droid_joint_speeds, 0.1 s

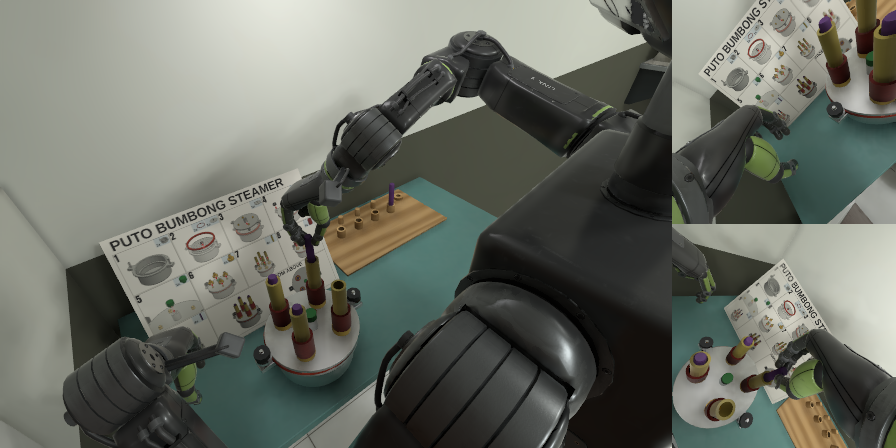R joints 107 8 -94 111 66 -75 82, 398 111 1083, 3 1 -100, 89 45 3, 8, tips 13 35 124, 23 57 125, 6 59 125, -10 42 58, -22 41 53. L joints 9 25 33 127 49 -112 -21, 369 369 972, 0 0 -100, -93 36 0, 41, tips 15 -19 124, 23 -75 125, 6 -75 125, -10 -40 66, -22 -39 60. Torso joints 458. Base. Camera 11 356 1470, 61 -49 -62, -66 -75 -6

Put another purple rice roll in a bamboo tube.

[-0.05, -0.01, -0.04, 0.02, -0.07, 0.01, 0.04, 1.00, 0.000, 0.000, 0.000, 0.000, 0.000, 0.000, 0.000, 0.000, 0.000, 0.000, 0.000, 0.000, 0.000, 0.000, 0.000, 0.00, 0.00, 0.00, 0.00, 0.00, 0.00, 0.00, 0.58, 0.000, 0.000, 0.000, 0.000, 0.000, 0.000, 0.000, 0.000, 0.000, 0.000, 0.000, 0.000, 0.000, 0.000, 0.000, 0.000, 0.000, 0.000, 0.00]
